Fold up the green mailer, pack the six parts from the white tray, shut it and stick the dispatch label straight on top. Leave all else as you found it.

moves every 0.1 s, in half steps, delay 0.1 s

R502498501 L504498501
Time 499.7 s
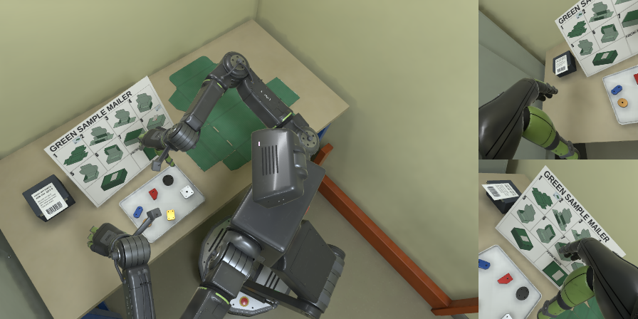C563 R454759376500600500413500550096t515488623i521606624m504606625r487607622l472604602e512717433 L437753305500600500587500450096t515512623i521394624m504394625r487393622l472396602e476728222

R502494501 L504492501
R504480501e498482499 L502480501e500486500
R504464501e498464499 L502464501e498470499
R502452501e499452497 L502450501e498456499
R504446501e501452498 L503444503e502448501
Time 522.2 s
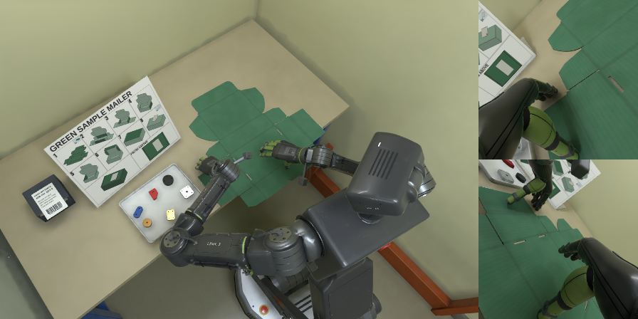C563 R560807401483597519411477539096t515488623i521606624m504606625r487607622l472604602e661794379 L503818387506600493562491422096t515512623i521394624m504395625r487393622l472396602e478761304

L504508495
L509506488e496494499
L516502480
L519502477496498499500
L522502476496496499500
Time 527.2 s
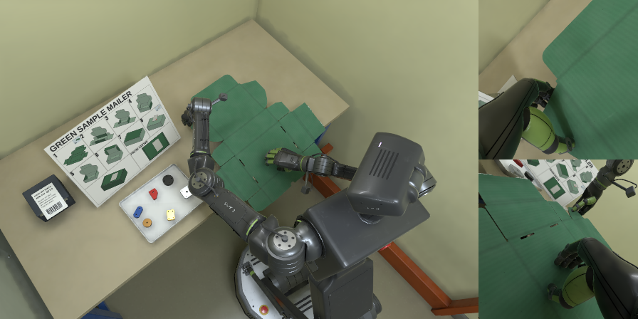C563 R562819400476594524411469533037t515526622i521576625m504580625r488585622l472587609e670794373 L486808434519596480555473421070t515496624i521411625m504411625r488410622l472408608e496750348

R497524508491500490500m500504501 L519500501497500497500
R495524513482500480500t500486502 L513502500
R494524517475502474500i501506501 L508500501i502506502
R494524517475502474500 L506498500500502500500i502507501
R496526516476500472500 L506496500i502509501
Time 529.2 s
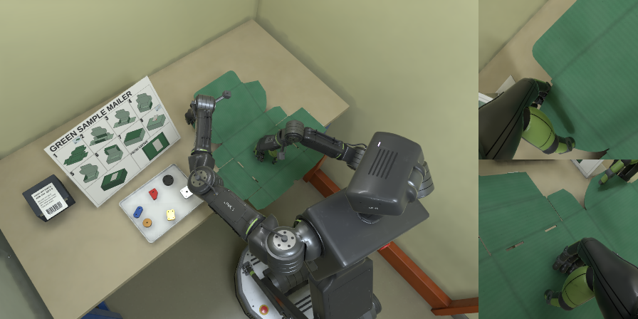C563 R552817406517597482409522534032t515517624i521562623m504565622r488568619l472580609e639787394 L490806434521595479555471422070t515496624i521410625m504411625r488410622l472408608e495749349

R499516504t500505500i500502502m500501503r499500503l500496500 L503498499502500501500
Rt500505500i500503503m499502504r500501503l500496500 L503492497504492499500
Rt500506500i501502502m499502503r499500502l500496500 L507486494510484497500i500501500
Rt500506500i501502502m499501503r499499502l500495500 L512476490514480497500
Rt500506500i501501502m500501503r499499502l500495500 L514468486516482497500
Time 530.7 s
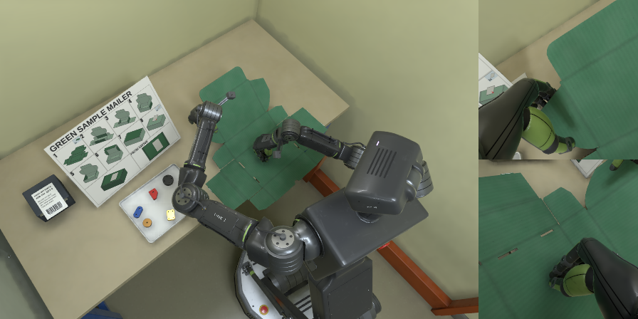C563 R550818407517597482409522534000t515537626i520547624m505548624r488550621l473556610e637787395 L494793429525597499565482426070t515496624i521411626m504411625r488410622l472408608e485751336

R510514495514508514500t503523491i500493497m500498499 L531468469508504490500
R511516493518510520500t504532485i499488494m500495498 L535464455512508483500e472504449
R509516493521512523500 L532470452517508476500i501504500e469508438
R507518494521512523500 L521484459518506473500
R502520494521512525500t505529486 L510494467519506471500
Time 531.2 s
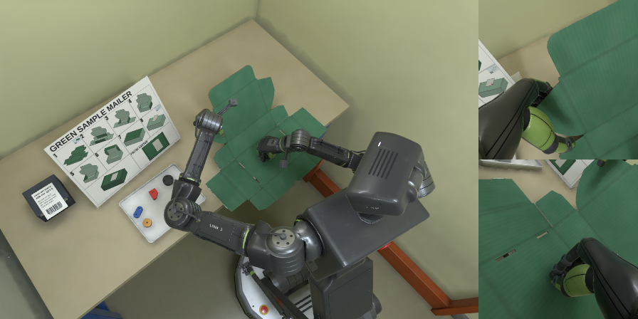C563 R551818407501600495410503543000t514541624i521548624m504546624r488551622l472553609e645791389 L502785421536593507560483422070t515496624i521410625m504411625r488410622l472408608e480752325

R501522496520510527500 L503498474520506469500
R504524495520508527500e550516450 L503500474522504470500
R505524493520508527500e548514445 L506504472522504470500
R505526493519508528500 L510506474520502469500
R505526493517508530500 L515512478520500469500i499501501
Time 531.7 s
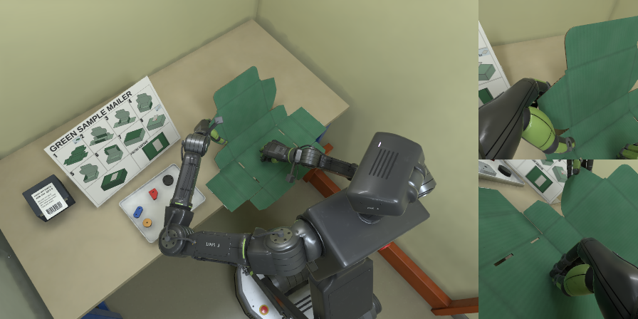C563 R551818407473595517418469548000t513545623i520550625m503549625r488551622l472553609e657795378 L505784412563574523551484415070t515496624i522412625m504411625r488410622l472408608e477757307

R507524494518508528500t506524488 L518516479522500470500
R504524495516508525500 L525524477519500471500
R504522495513508522500t506522489 L532532471518500473500
R501522496508504514500t505519490i498481492r500496500l500496500 L541544468512500483500i500502500
Rt505514494i499484494m502494497 L546554468506500496500
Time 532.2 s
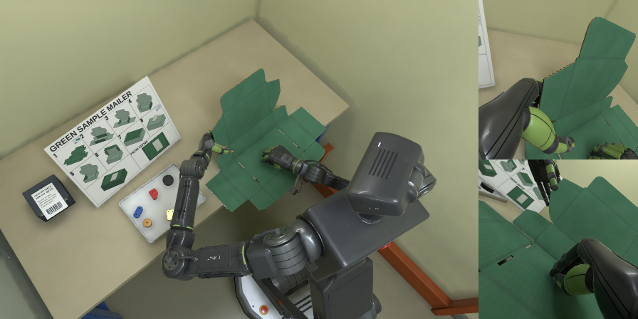C563 R552819406453582533432442546000t512548622i521551626m503550625r488551622l472553609e664799359 L513789406579550535547487413071t515496624i521409626m504411625r488410622l472408608e480765293

Rt504508497i499488495m502495498 L550556469507500511500i500504500
Rt504503500i500492497m501496499 L549552471509502522500i500505500
Rt504500500i501496498m500496498r500503500l501503500 L546542474512504530500i500506500
Ri499495498r500499500l501500500 L541534476516506531500
Rm501495498r500499500 L534528476519506530500i500506500
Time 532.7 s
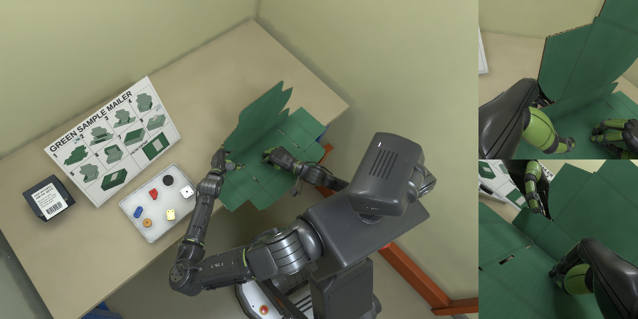C563 R552819406452581534433441545000t512548621i522549625m503552626r488549622l472551609e664799356 L524802398571559540547503412071t515496624i521409625m504411625r488410622l472408608e485771284

Rt504500501 L530526477521506531500
L528530476521506529500i500506500
L525532477522506527500
L523534479523506525500i500505501
L518532479520506522500
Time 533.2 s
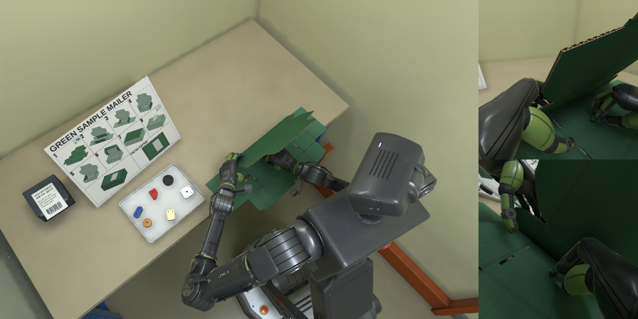C563 R552819406452581534433441545000t512548622i522548625m504552626r488547622l473549609e664799356 L531809392556566550538534414070t515496624i521412625m504410625r488410622l472408608e494779275

L511522487512504515500
hold
hold
L490494509488498491500
L479480518479496482500m500503499
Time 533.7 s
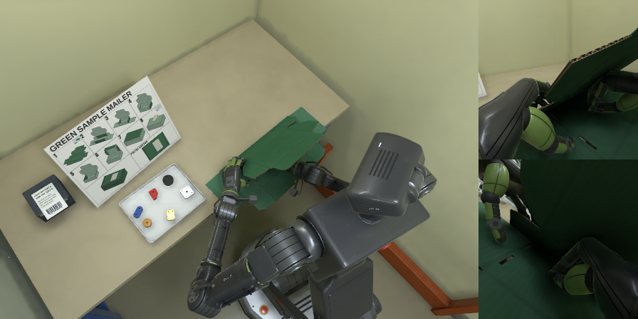C563 R552819406451581534433441545000t512548622i522548625m504552626r488547622l473549609e664799356 L533812390552566554533543416071t515496624i521411626m504409625r488410622l472408608e499781271

L468472523475494480500i500503500m500502500
L466474522475492480500m499500500
L470478519475488482500i500501500m500499500
L470484517473484486500
L470488517474484490500i499500500
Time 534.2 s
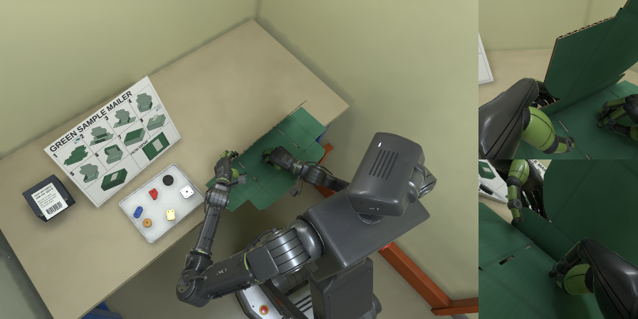C563 R552819406452581534433441545000t512548622i522548625m504552626r488547622l473549609e664799356 L525806394560567543546515413069t515496624i521413626m504411625r488410622l472408608e490776278

L469492514472484494500
L467498514471486498500
L466504511469488504500i500500499
L464510510469490508500
L462516512471492511500i500499500
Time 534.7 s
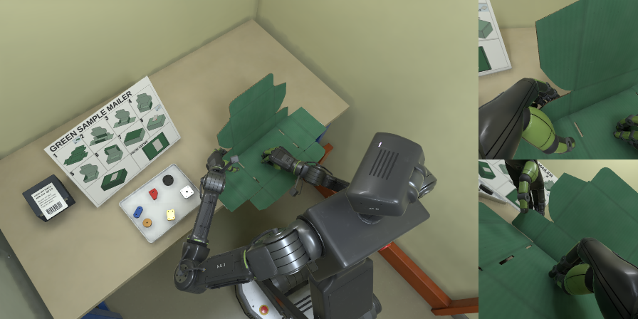C563 R552819406452581534433441545000t512548622i522548625m504552626r488547622l473549609e664799356 L516806396557576532558491419069t515496624i521412625m504411625r488410622l472408608e488775286

L465522515477496511500
L470526517485500512500
L483518511493502508500
L494504504497500503500
R500518500 L497500501
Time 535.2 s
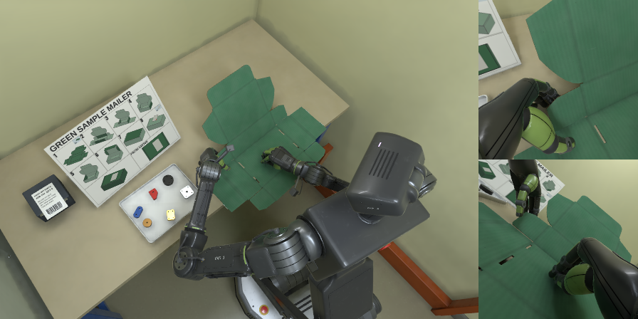C563 R552819406452581534433441546000t512548622i522548625m504552626r488547622l473549609e664799356 L509812399550584520561483422070t515496624i521411625m504411625r488410622l472408608e487775295

hold
L501498498502500501500t500495500i500505500m500505500r500505500l501505501
L511488483507498505500t500492500i500504500m500502500
L523478466511498510500t500496500m500504500
L540470468512498513500t500491500i500505500m500503500
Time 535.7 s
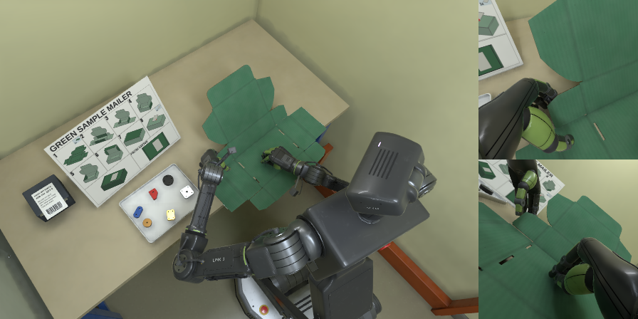C563 R552819406452581534433441546000t512548622i522548625m504552626r488547622l473549609e664799356 L509811397548585522562485423062t515492624i520415625m504414625r488414622l473412609e487774293

L553468477514500514500t500501500i501501500m500502500
L563472495514502514500i501501500e517520500
L565480513512504513500
L560490533512508515500
L554500545509512516500
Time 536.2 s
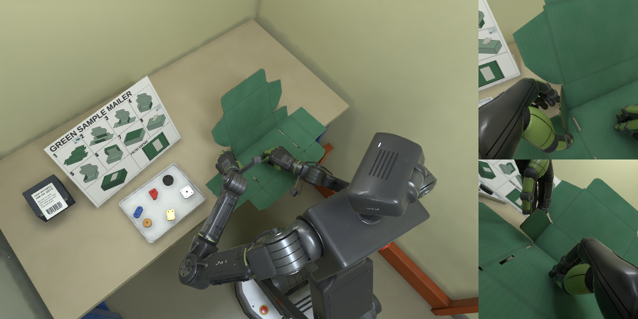C563 R552819406452581534433441545000t512549622i522548625m504552626r488547622l473549609e664799356 L523803394537587533562503422059t515490624i521416625m504416625r488415622l473413609e491779290

L542512554506510519500
L528522557503506520500
L514526554504504518500
L503524544503502514500
L500516523502500507500
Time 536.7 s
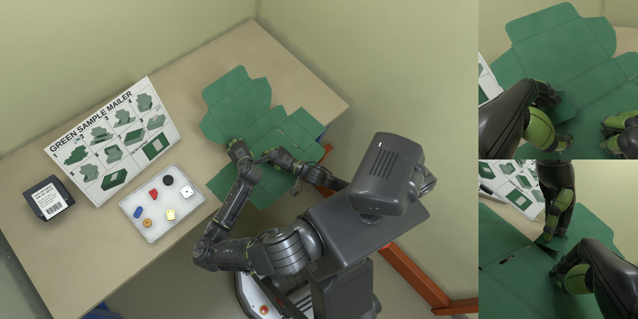C563 R552819406451581534433441545000t512549622i522549625m504552626r488547622l473549609e664799356 L532808409522591536554519418059t515490624i521416625m504416625r488415622l473413609e500786304

L499504504i501499500
L495488479498500493500
L489476455497498484500i500499500
L474472437496494477500e461476443
L455478430493490474500e453464432
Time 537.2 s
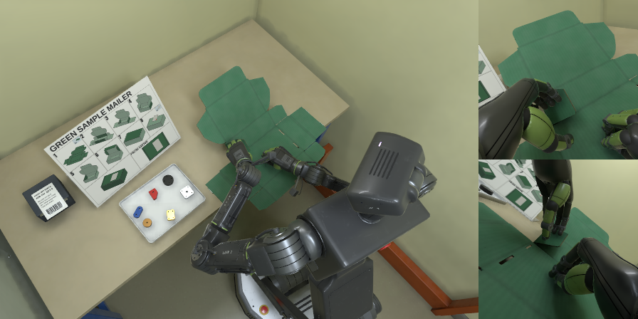C563 R552819406451581534433441545000t512549622i522549625m504552626r488547622l473549609e664799356 L531805404527589536556515419060t515490624i522416625m504416625r488415622l473413609e499786302

L435492438487490476500
L427506450488492481500
L452514446491496490500
L487516436494498500500
L526510448502496513500
